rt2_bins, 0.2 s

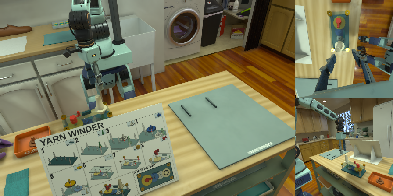R 425 -119 217, 1 0 -100, -96 -28 -1, 64. Base. Camera 1270 -192 740, -74 28 -61, 39 92 -6

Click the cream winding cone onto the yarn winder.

0 98 137 140 128 129 128 63 128 128 128
